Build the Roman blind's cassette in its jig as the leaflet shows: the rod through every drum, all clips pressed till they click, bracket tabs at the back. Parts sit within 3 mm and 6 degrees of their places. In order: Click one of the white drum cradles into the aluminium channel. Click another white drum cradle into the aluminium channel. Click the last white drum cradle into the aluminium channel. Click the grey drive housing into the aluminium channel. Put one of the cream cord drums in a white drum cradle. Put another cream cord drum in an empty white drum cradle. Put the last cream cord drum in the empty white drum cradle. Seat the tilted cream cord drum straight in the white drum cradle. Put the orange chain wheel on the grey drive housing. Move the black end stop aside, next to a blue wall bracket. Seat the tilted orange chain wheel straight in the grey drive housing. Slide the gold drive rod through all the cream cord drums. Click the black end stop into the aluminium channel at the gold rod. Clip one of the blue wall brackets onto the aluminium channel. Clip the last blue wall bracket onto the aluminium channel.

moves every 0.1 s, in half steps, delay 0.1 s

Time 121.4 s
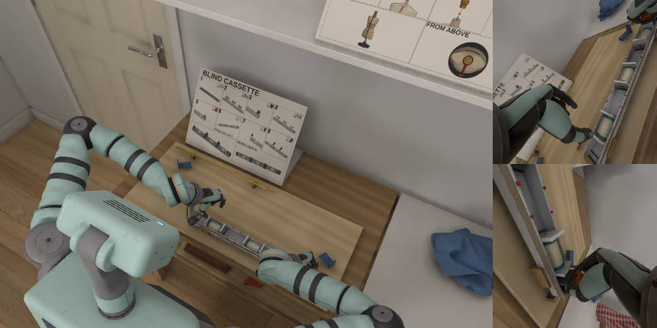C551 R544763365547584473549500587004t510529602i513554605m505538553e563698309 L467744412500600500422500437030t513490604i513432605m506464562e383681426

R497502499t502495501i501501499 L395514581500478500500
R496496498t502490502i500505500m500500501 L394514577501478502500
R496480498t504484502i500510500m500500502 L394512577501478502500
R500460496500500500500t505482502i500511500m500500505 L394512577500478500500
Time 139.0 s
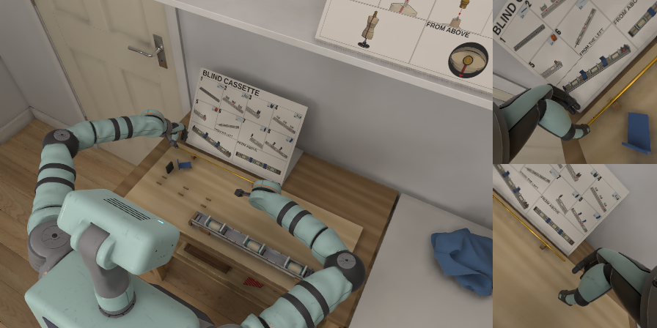C551 R511753428493600502549501587023t513514604i513565605m505536563e545698345 L435761492500600499450500414030t513482604i518440605m503439605e370692426

R443486611498500492500
R445490607499500491500
R451498597500500493500
R467510566501500495500
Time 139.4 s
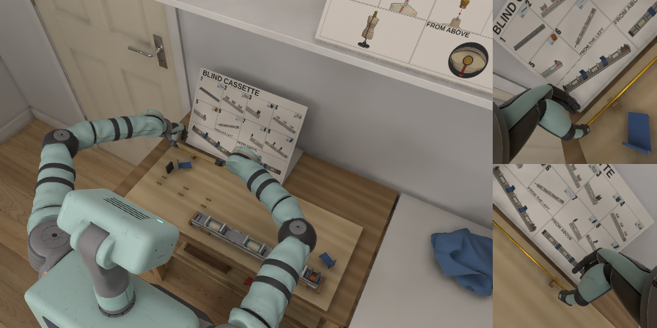C551 R498752452498600498549502587023t513514604i513565605m505536563e519700363 L435761492500600499450500414030t513482604i518440605m503439605e370692426

R484520533
R496524509
R501526497
R503522493
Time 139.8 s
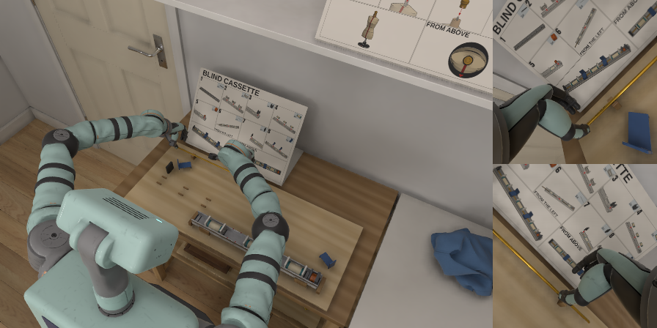C551 R496757457500600499549501587023t513514604i513565605m505536563e511703366 L435761492500600499450500414030t513482604i518440605m503439605e370692426

R501516495
R500506496
hold
hold
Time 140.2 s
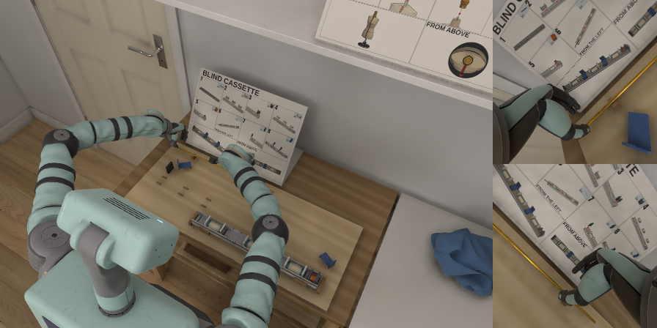C551 R496760456500600500549500587023t513514604i513565605m505536563e511705366 L435761492500600499450500414030t513482604i518440605m503439605e370692426

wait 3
R501496495 L501494495
hold
hold
R501496495
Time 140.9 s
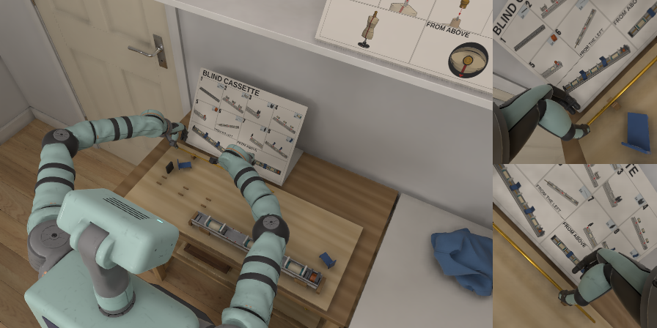C551 R496760456500600500549500587023t513514604i513565605m505536563e511705366 L435761492500600499450500414030t513482604i518440605m503439605e370692426

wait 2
Rt500497501i500503501m500500503
Rt500490501i502511501m499501517
Rt500482500i504519500m498519535
Rt500479499i505519499m498547538
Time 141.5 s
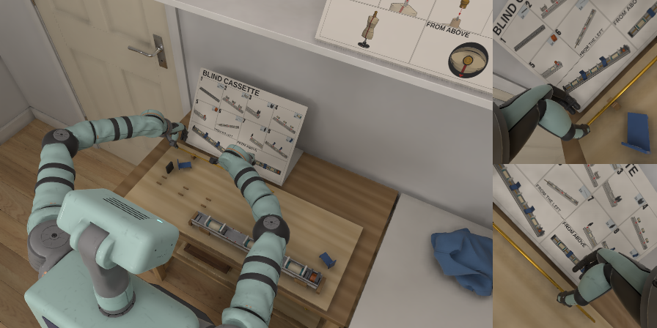C551 R496760456500600500549500587038t513506605i514575606m504538580e511705366 L435761492500600499450500414030t513482604i518440605m503439605e370692426

Rt500484498m499546525
Ri502506498m500535508
Rm500517500
hold
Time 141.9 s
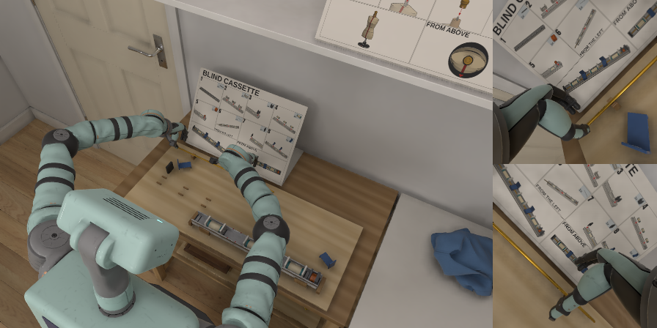C551 R496760456500600500549500587080t513490604i518588605m503584606e511705366 L435761492500600499450500414030t513482604i518440605m503439605e370692426

Rt500502501i500494501m500497500 Lt500498500i500502500m500502500
R500502496t500508501i500488501m500488500 L501498495t500495500
R500506496t500511501i500484501 L502502492t500498500i500501500
R499510494t500511501i500487501m500489500 L502506492t500495499i500503499m500502499
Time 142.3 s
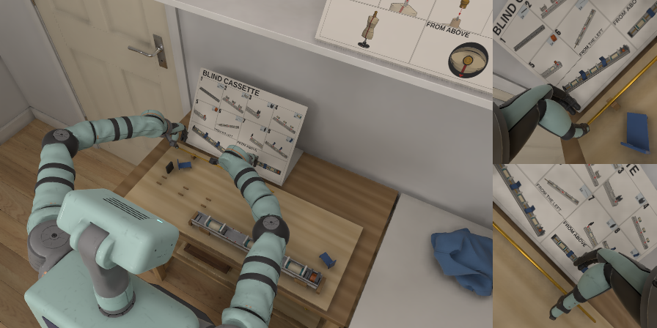C551 R496761456500600500549500587070t513495604i518577605m503579605e511705366 L435762491500600499450500414025t513479604i518441605m503441605e370692426

R498514492t500509500i500487500m500488500 L500508493t500501500i500500501m500501500
R498516492t500506499i500488500m500488500 L499510494500498500500
R498518492t500503498i500489500m500488500 L499512494i500499501e511504503
R499522494t500507499i500495500m500495500 L500516493m500499500
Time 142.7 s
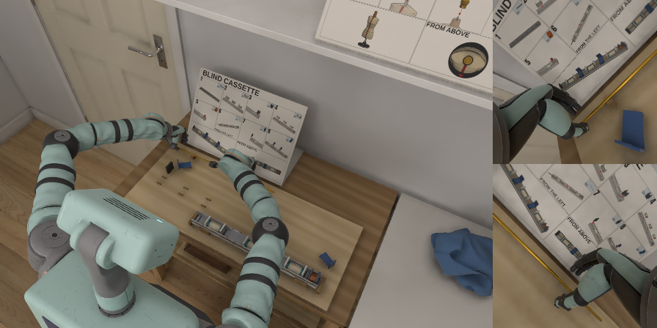C551 R496766455500600500549500587045t513505605i518562605m503565606e511708365 L435765491500600499450500413025t513479604i518441606m503442605e370693426

R500526496502502499500t500511500i500496500m500494500 L500520496
R500522496t500512500m500496500 L500518496
R501514497t500501500i500497500m500498500 L500512496
R500504496t500505499i500495499m500496499 L500504496
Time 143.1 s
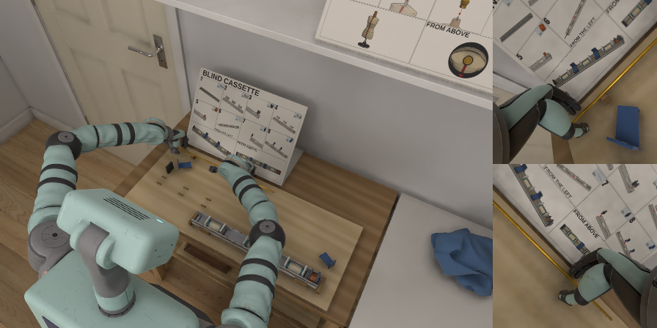C551 R496771456500600500550500587030t513516605i518558605m503560606e509711365 L435769490500600499450499413026t513480604i518442606m503441605e371695426

Rt500503500i500501500m500499500
Rt500504500i500499500m500498500
Rt500509499i500496499m500497499
Rt500503500i500499500m500498500 L501498497t500498500i500505499m500503500
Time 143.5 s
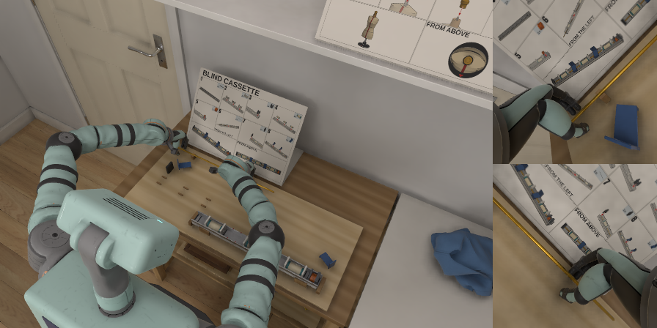C551 R496771455500600500550500587026t513518604i518557605m503558605e509711365 L435770490500600499450500413026t513480604i518442606m503441605e371695426

R502496496498498501500t500504500i500496500m500495500 L500502500t500496500i500507499m500505500
Rt500503501 L501506502m500505500
R501496495498500501500i500496500m500495500 L502504499t500496500i500505500m500505500
Rt500504500i500496500m500495500 Lt500497500i500504500m500505500
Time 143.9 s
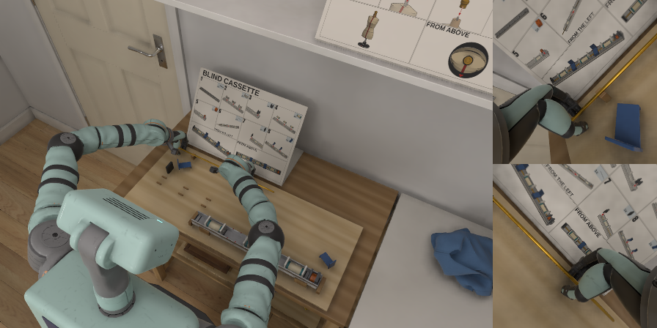C551 R496771456500600499549501587016t513524605i518552605m503553605e509711365 L435771491500600499450499413017t513476604i517448605m503446605e372696426

R500496496t500505500i500496500m500495500 Lt500497500i500504500m500505500
Rt500506500i500496500m500495500 Lt500496500i500504500m500505500
Ri500495500m500495500 Lt500496500i500504500m500505500
Rt500505500i500495500m500495500 Lt500496500i500504500m500505500
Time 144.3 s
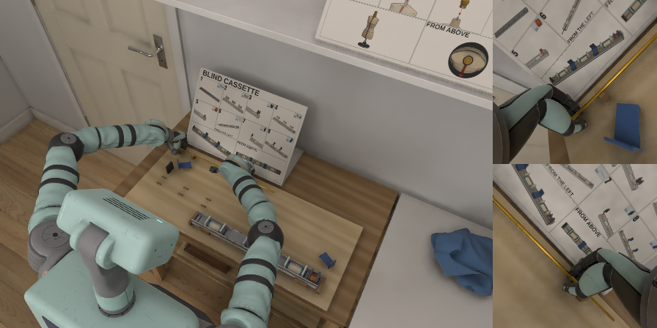C551 R496771456500600499549501587006t513529605i518548605m503547605e508711365 L435771491500600499450499413008t513473604i517453605m503452605e372696426

R502492496t500506500i500495500m500495500 L501492497t500496500i500505500m500505500
R502488496t499506500i500496500 L501488497t500496500m500504500
Rt500504499i500497499 Lt500496500m500503500
Rt501509496i499493497m500497498 L502494496t500496500
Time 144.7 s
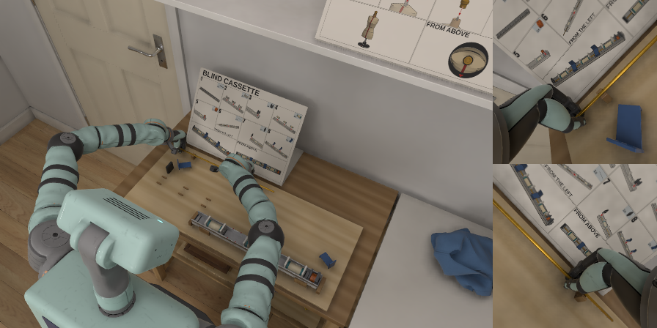C551 R496770456500600499549501587000t513533605i518544606m503542606e508710365 L435770491500600499450500413000t513468605i518457606m503457606e372696426

Rt502515493i499490495m500496497 Lt500497499i500503499m500501499
Rt502516493i499489495m500496497 Lt501492497i499508497m500503498
R500494496 L500492496t502486494i499511495m500504497
R500480496e498486504 L500480496t502485494i499511495m500504498
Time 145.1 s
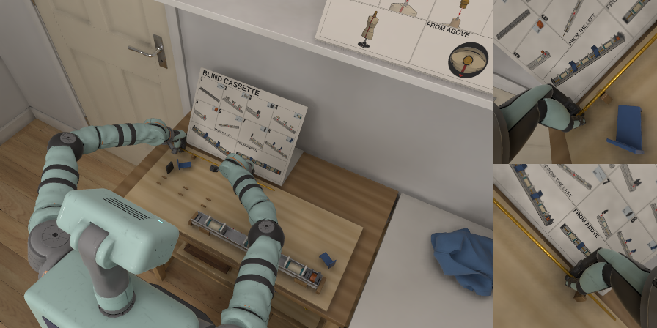C551 R496770456500600499549501587000t513537603i519542605m503540604e508710366 L435770491500600499450500413000t513466604i517459605m503460604e372696426

R499466494m501497499 L500466496m501504498
R492452491 L496454493
R483444487 L488448491t502487495
R463454478 L464458479
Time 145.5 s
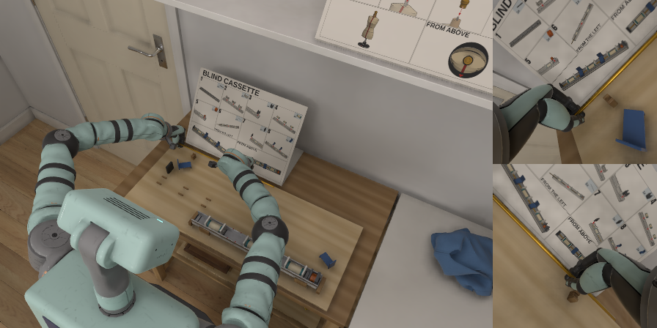C551 R494761455500600499549501587000t513537603i519542605m504540604e512705366 L434762491500600500450500413000t512465603i518459605m504461604e368691425

R444472468 L444474468
R425488461 L429488463
R417498459 L419496462
R414500458e473496509 L416498457
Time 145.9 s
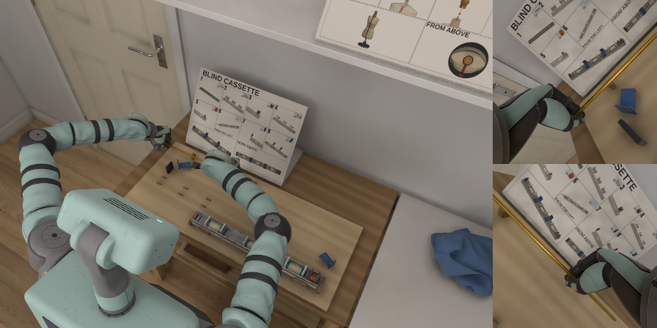C551 R479758447500600499549501587000t513537603i519542605m504540604e511703366 L419758484500600500450500413000t512464603i518459605m504461604e353687419

R416498457e468494510 L417498454
R415498455e464496510 L416498452
R416496452 L413500452
R417496451 L412498454
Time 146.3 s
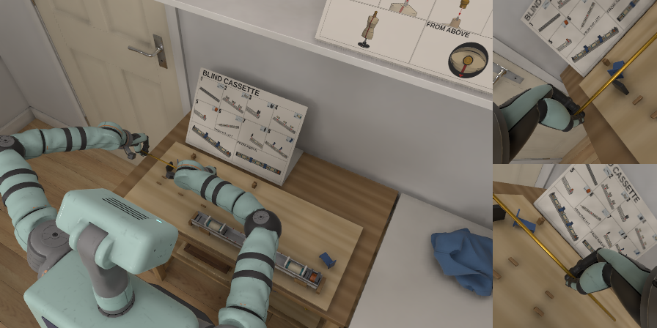C551 R460758438500600499549501587000t513537603i519542605m504540604e505701368 L400759474500600500450500413000t512464603i518459605m504461604e339682409

R421498454 L414496458
R423500457 L418502460
R427502460 L425508463
R442512469e454494504 L441514468
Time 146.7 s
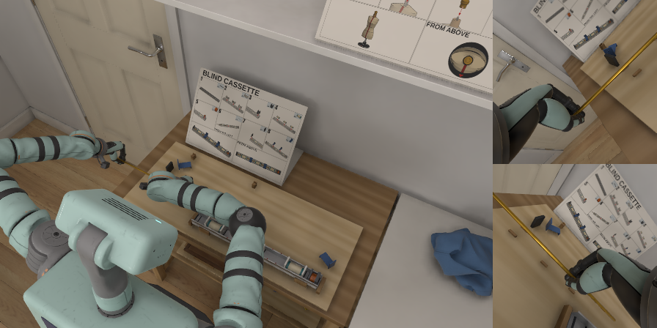C551 R443759428500600499549501587000t513537603i519542605m504540604e495701369 L382760465500600500450500413000t513464603i518459605m504461604e329678397

R462520479e460490503 L460520472
R481530488e472506500 L483530482
R495536499e483522499 L497534490
R500532500 L501530495
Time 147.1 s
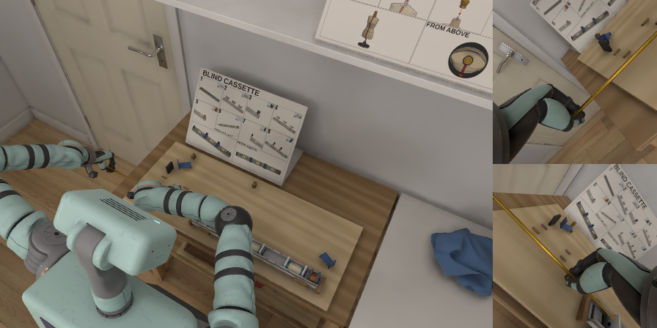C551 R437766426500600499549501587000t513537603i519542605m504540604e489702369 L377766462500600499450500413000t512464603i518459605m504461604e328678396

R502520496 L502522496
R501506495 L500510496
L500500496
hold
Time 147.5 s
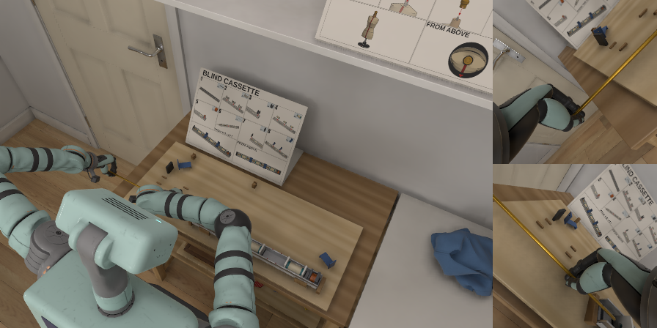C551 R437769426500600499549501587000t513537603i519542605m504540604e488704369 L377770462500600499450499413000t512464603i518459605m504461604e328679397

hold
hold
hold
R502498499 L501496497
L501496497
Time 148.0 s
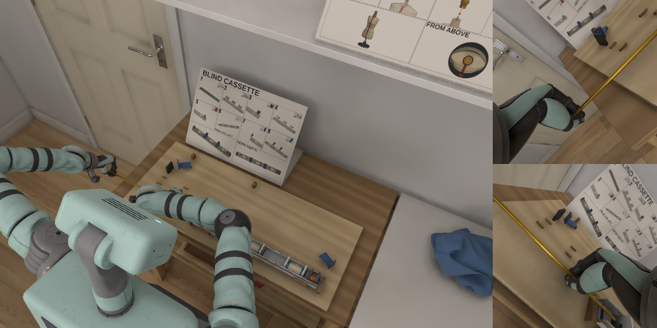C551 R437770426500600499549501587000t513537603i519542605m504540604e488704369 L377770462500600499450499413000t512464603i518459605m504461604e328679397

hold
hold
R501494495 L503500498
R505494492 L507502496
R513494490 L513500490
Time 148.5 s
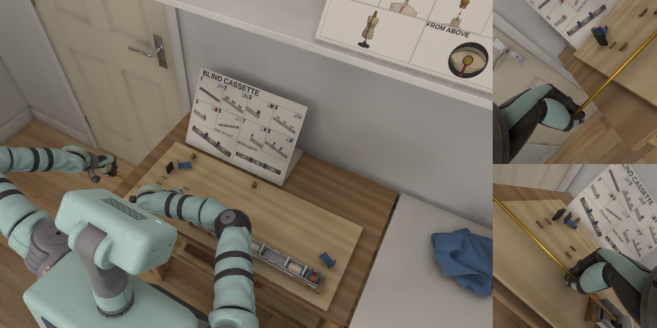C551 R438769426500600499549501587000t513537603i519542605m504540604e489703369 L377770462500600499450499413000t512464603i518459605m504461604e329680398

R521496488 L520496486
R520496486 L520494486
R518496487 L518494487
R518498487 L518496487
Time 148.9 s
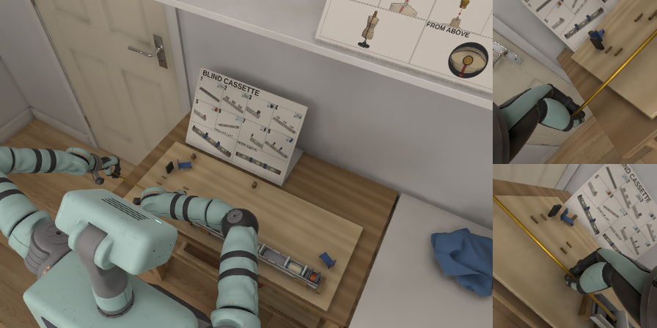C551 R442769424499600499549501587000t513537603i519542605m504540604e494703369 L381770460500600499450500413000t512464603i518459605m504461604e329680398

R521498485 L520498486
R526496482 L526498482
R531496482 L531496477
R520496486 L520496483
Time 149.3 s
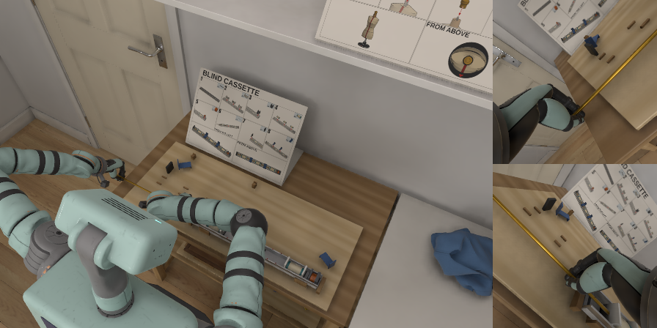C551 R447770421500600499549501587000t513537603i519542605m504540604e500702369 L387770456500600499451499413000t512464603i518459605m504461604e330681399

hold
hold
hold
L501496497
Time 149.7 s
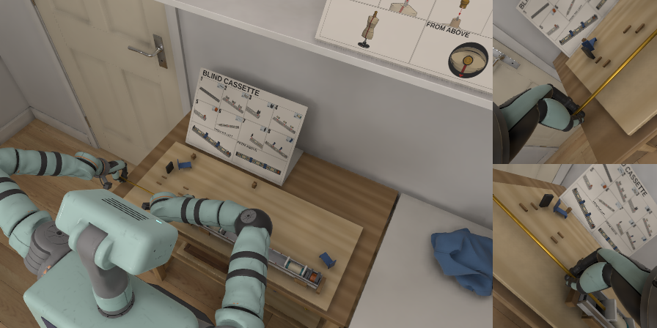C551 R448769420500600499549501587000t513537603i519542605m504540604e501702368 L387770456500600499450499413000t512464603i518459605m504461604e330681399

Rt501510496i498493497m500498499
Rt500503499i499498499m500499500
Rt500499500i500501500m500501500
Rt500499500m500501500
Rt500498500i501502500m500503500
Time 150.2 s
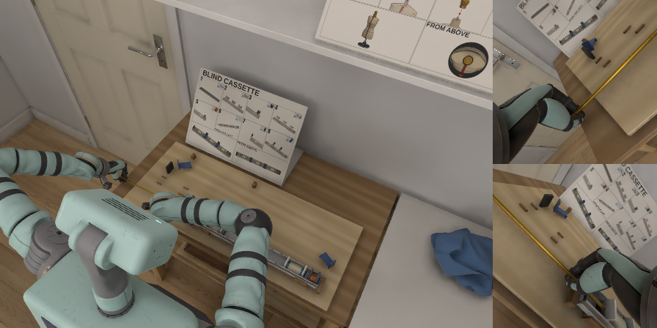C551 R448769420500600499549501587000t513536604i519544605m504541604e501701368 L387770456500600499450499413000t512464603i518459605m504461604e330681399

Rt500491500i500508500m500511501
Rt500485501i501513501m500515501
Rt500485501i499515500m500512500
Ri498510500m500511500
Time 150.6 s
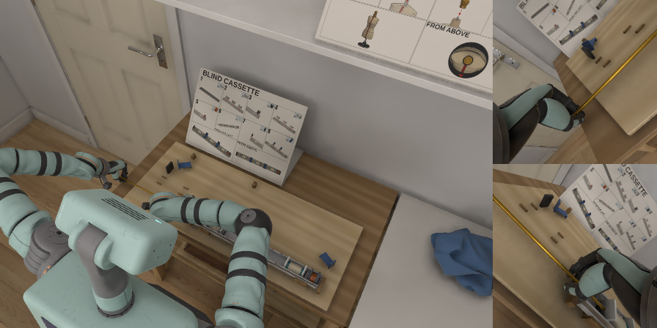C551 R448769420500600499549501587014t513526604i520553606m504552605e501701368 L387770456500600499450499413000t512464603i518459605m504461604e330681399

Rt500495500
Ri499502500
hold
Rt500499500
hold
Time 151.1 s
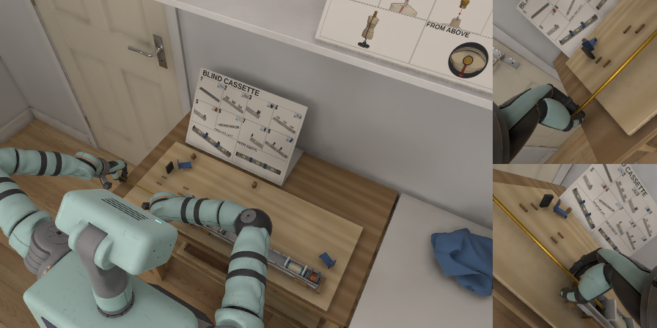C551 R448769420500600499549501587029t513518604i518560605m504561605e501701368 L387770456500600499450499413000t512464603i518459605m504461604e330681399

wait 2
R501496497 L502496496
R501486497 L509496495
R501472497 L515498491
R502462499 L527498484
R502456499 L540498476
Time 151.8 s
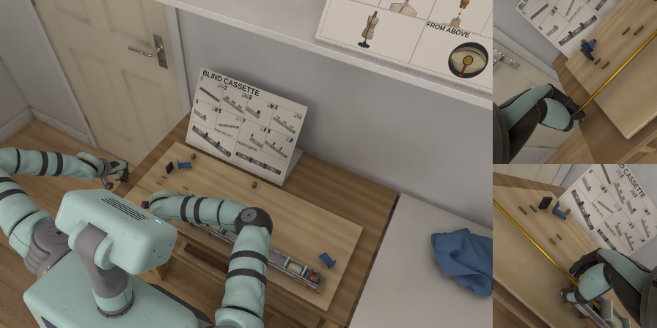C551 R448766420500600499549501587029t513518604i518560605m504561605e502698369 L390771455500600499450499413000t512464603i518459605m504461604e331682400

R508448490500496500500 L545496471
R523442479500492500500 L546494468e516506519
R558444461500484500500 L546494468e519506521
R592450443500474500500 L550496470
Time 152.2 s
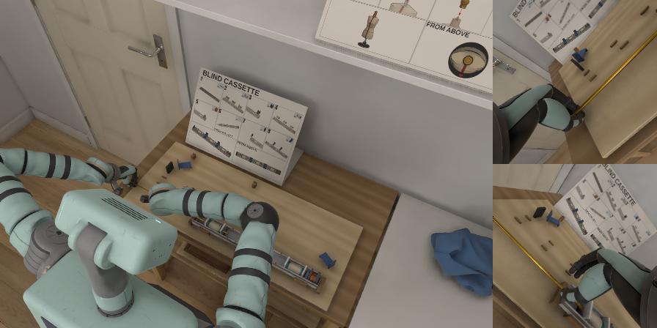C551 R452755417500600499545501589029t513518604i518560605m504561605e512690366 L400770449500600499450500413000t512464603i518459605m504461604e334683404

R606454436500470500500 L550498470
R610456434499468498500 L550496470
R608458435499468498500 L547496470
R600464441499470498500 L547496470500502500500
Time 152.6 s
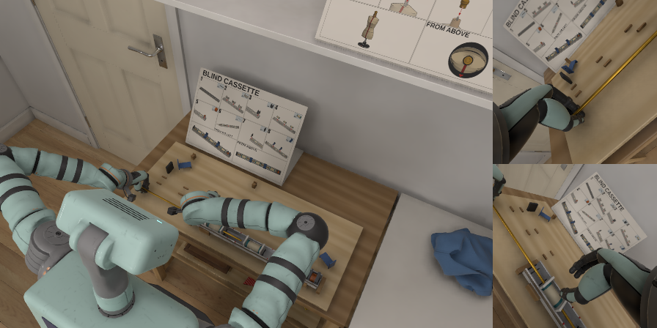C551 R475745404500600500523500597029t513518604i518560605m504561605e541686348 L411770443500600499450499413000t512464603i518459605m504461604e338687409

R579482453499476498500 L545498471
R555500467497484499500 L545500471
R529504483 L545502471
R508500493500498500500 L545500471e544520527
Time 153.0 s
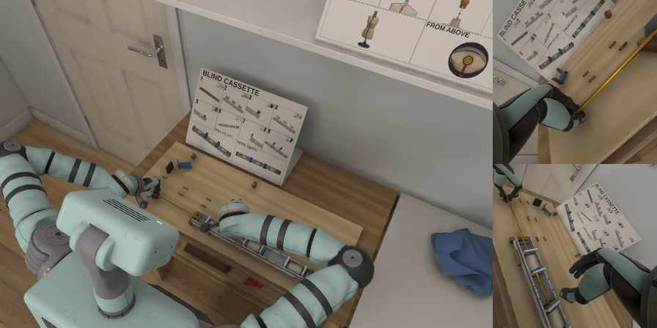C551 R491742396500600500508500600029t513518604i518560605m504561605e553687334 L421771437500600499450499414000t512464603i518459605m504461604e345691415

L546496468e544514527
L545494466
R501498497 L544496469
L545496471
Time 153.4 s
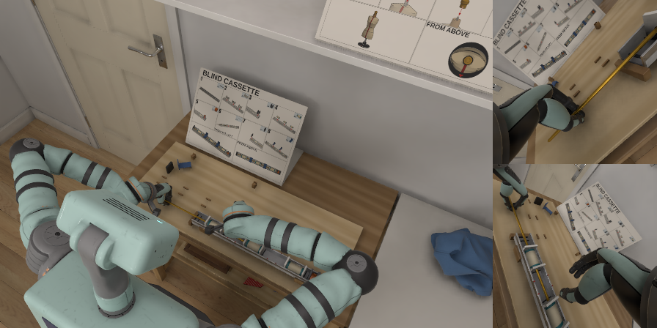C551 R491742396500600500507500600029t513518604i518560605m504561605e553687334 L431771431500600499450499413000t512464603i518459605m504461604e354695420

L546496472
L547496474
L546496472
L545498471
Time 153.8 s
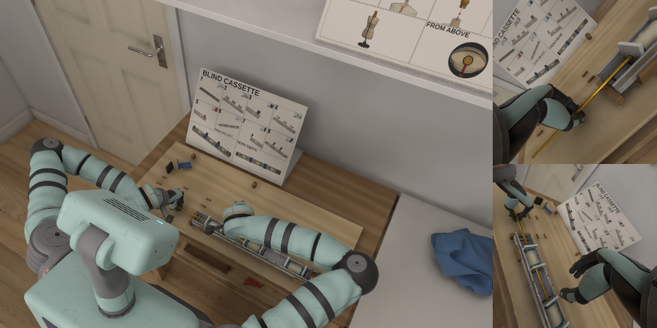C551 R491742396500600500507500600029t513518604i518560605m504561605e553687334 L442771425500600499450499414000t512464603i518459605m504461604e365699425

L535498477e546510510
L523496484
L511496491
hold
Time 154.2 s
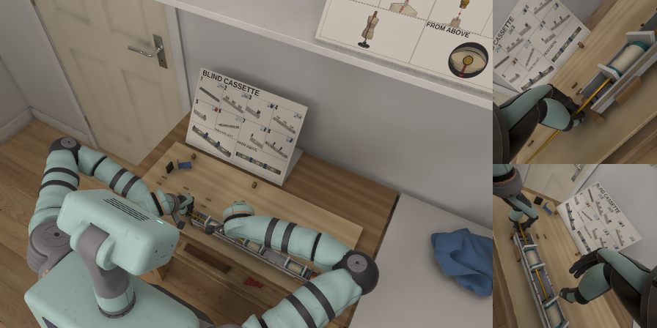C551 R491742396500600500507500600029t513518604i518560605m504561605e553687334 L448771421500600499450499414000t512464603i518459605m504461604e371700426

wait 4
R499498498
hold
hold
Lt502489495i498509496m500502499
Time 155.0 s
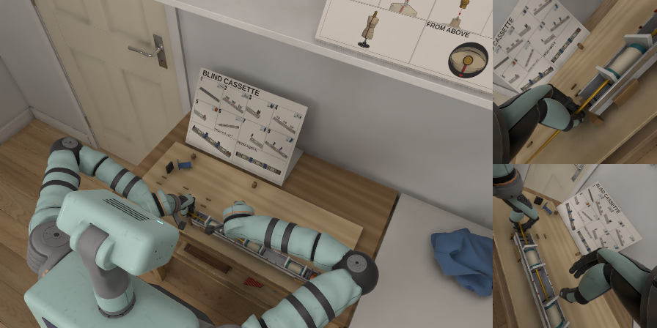C551 R491743396500600500507500600029t513518604i518560605m504561605e553687334 L449771421500600499450499414000t512464603i518459605m504461604e372701426

Lt501499499i499499500m499493502
Lt500520502i502479503m499479503
Lt501532502i501466501m499463502
Lt500533501i500471500m500471500
Li499479498
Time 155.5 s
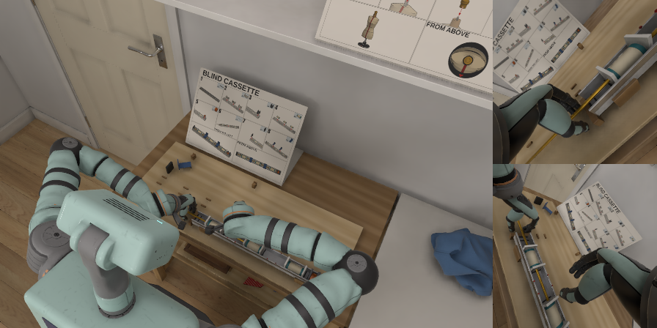C551 R491743396500600500507500600029t513518604i518560605m504561605e553687334 L449771421500600499450499414047t513490606i518431607m503430607e372701426

Lt500510499m500492499
Li500495499
hold
hold
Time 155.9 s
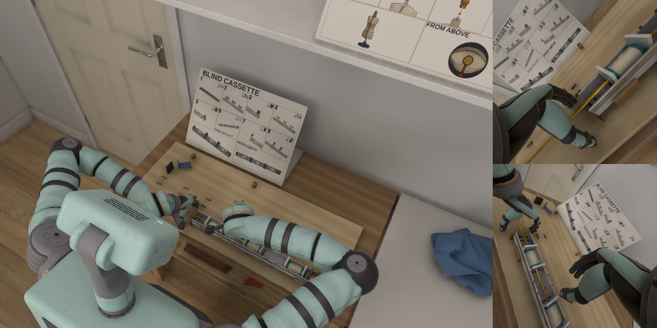C551 R491743396500600500507500600029t513518604i518560605m504561605e553687334 L449771421500600499450499414066t513500605i518421605m503422606e372701426

L499494498
L499482498
L500468500
L499456498
L495454499500502500500
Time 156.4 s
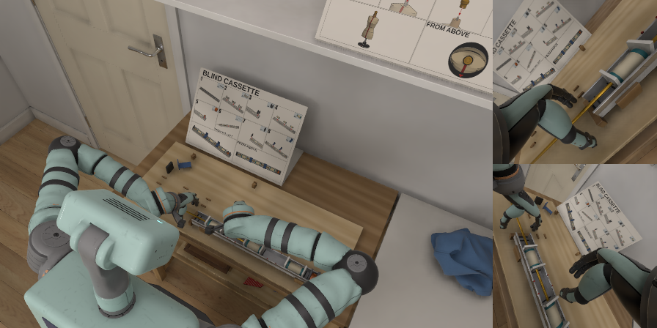C551 R491743396500600500507500600029t513518604i518560605m504561605e553687334 L449766421500600499450499414066t513500605i518421605m503422606e371697426

L477466512500522500500
L454482525498544501500
L440492531500558500500
L434496534500562500500
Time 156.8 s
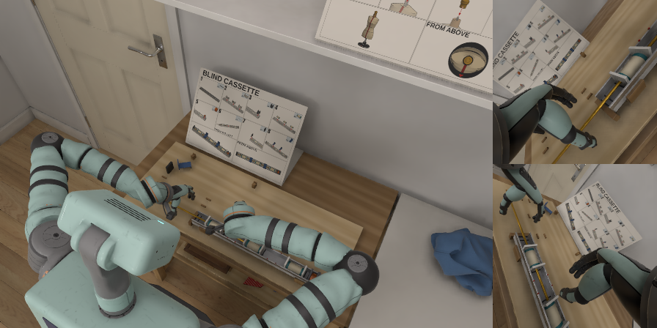C551 R491743396500600500507500600029t513518604i518560605m504561605e553687334 L444761424499600499436499423066t513500605i518421605m503422606e360692423

L434498534500564500500
L436500533500562500500
L442498532500556500500
L447498532500552500500
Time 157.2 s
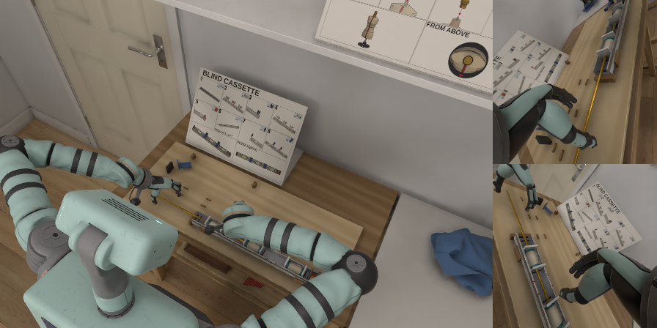C551 R491742396500600500507500600029t513518604i518560605m504561605e553687334 L428761432498600500406498467066t513500605i518421605m503422606e341682411

L447498532500552500500
L445498533500558500500
L442496535499564498500
L438494532497564499500
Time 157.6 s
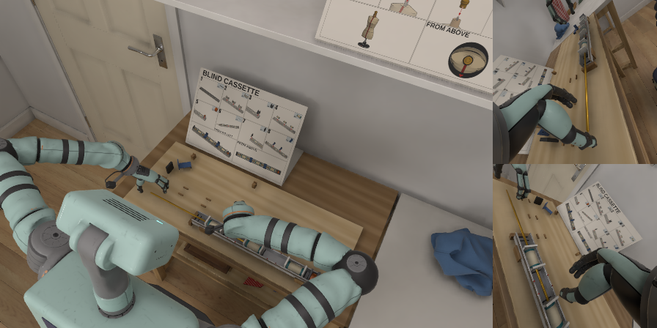C551 R491743396500600500507500600029t513518604i518560605m504561605e553687334 L417761439498600501400498502066t513500605i518421605m503422606e338683409

L443496529500558500500
L458506523500548500500
L471516515498532501500
L485522506499514503500
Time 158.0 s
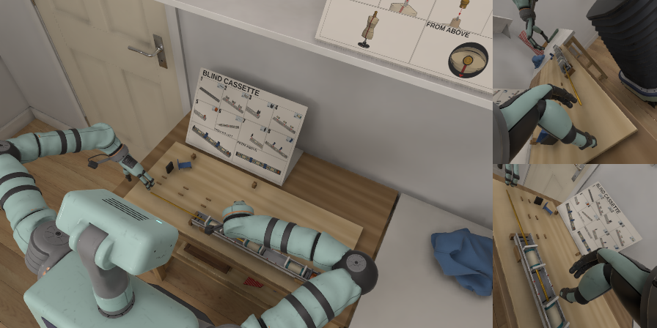C551 R491742396500600500507500600029t513518604i518560605m504561605e553687334 L405761446501600500410500544066t513500605i518421605m503422606e340687410

L495524499
L498518497
L501510497
hold
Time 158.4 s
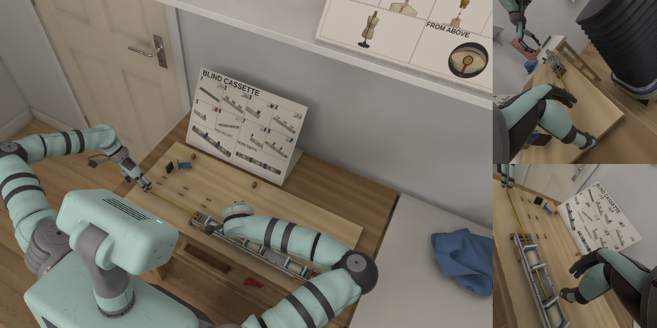C551 R491742396500600500507500600029t513518604i518560605m504561605e553687334 L403767447500600500413500550066t513500605i518421605m503422606e341690412

hold
hold
hold
L506496494
L514496489
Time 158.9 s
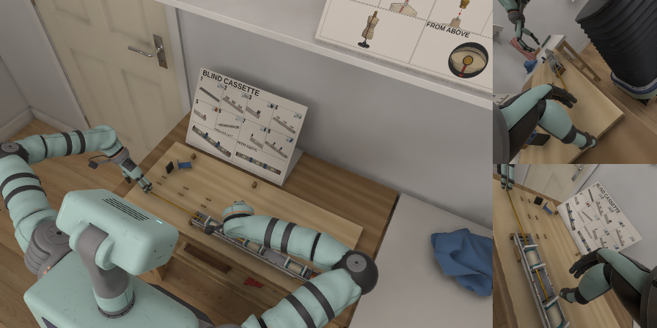C551 R491742396500600500507500600029t513518604i518560605m504561605e553687334 L403767447499600500413499550066t513500605i518421605m503422606e341690412

L521496485
L526496482
L537496476500502500500
L545496471m500499499
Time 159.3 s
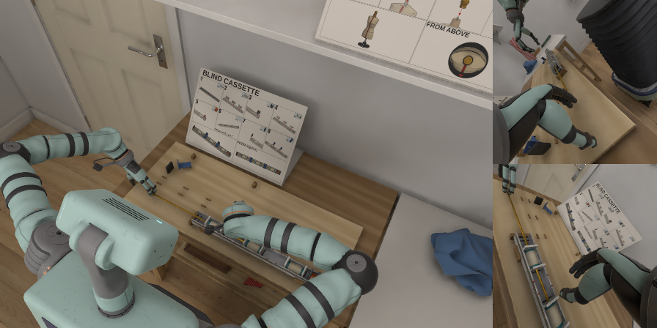C551 R491742396500600500507500600029t513518604i518560605m504561605e553687334 L408767444499600500413499550066t513500605i518422605m503422606e342690413

L546496468
L543494467e519496512
L542492468
L542492468i499500500
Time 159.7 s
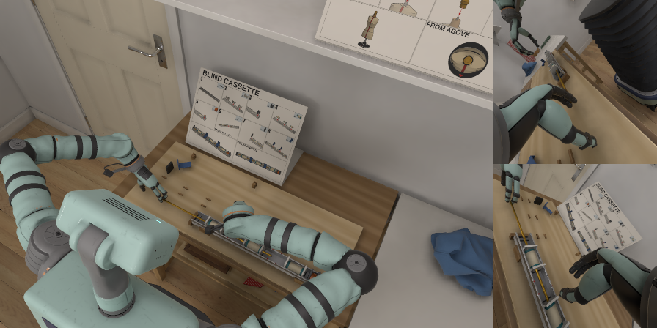C551 R491743396500600500507500600029t513518604i518560605m504561605e553687334 L420767436499600500414499550066t513500605i518422605m503421605e346690415

L543492470
L544492472m501500500
L542496473
L542498473
